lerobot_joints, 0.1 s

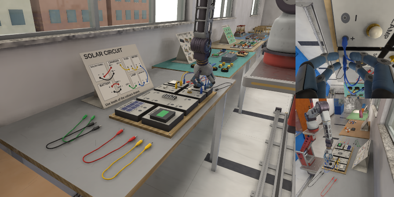R joints 33 61 117 67 -21 -101, 477 -338 73, -3 -38 -93, 100 1 -3, 22, tips 18 -20 131, 18 18 128, -18 18 146, -18 -18 147. Torso joints 626. Base. Camera 128 772 451, 51 -78 -37, -84 -54 -1
{"j1.pos": 33.0, "j2.pos": 60.5, "j3.pos": 116.8, "j4.pos": 66.9, "j5.pos": -21.2, "j6.pos": -101.1, "grip.pos": 17, "thumb_x.pos": 18.4, "thumb_y.pos": -19.8, "thumb_z.pos": 130.5, "index_x.pos": 18.4, "index_y.pos": 18.2, "index_z.pos": 127.9, "middle_x.pos": -18.4, "middle_y.pos": 17.9, "middle_z.pos": 146.2, "ring_x.pos": -18.4, "ring_y.pos": -18.4, "ring_z.pos": 146.6, "t1.pos": 625.8, "forward.pos": 0.0, "left.pos": 0.0, "turn_left.pos": 0.0}

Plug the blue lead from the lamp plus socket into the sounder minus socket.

{"j1.pos": 33.7, "j2.pos": 60.0, "j3.pos": 118.0, "j4.pos": 61.1, "j5.pos": -20.7, "j6.pos": -95.6, "grip.pos": 18, "thumb_x.pos": 18.4, "thumb_y.pos": -20.5, "thumb_z.pos": 130.3, "index_x.pos": 18.4, "index_y.pos": 17.4, "index_z.pos": 127.9, "middle_x.pos": -18.4, "middle_y.pos": 17.8, "middle_z.pos": 146.5, "ring_x.pos": -18.4, "ring_y.pos": -18.5, "ring_z.pos": 147.0, "t1.pos": 625.8, "forward.pos": 0.0, "left.pos": 0.0, "turn_left.pos": 0.0}
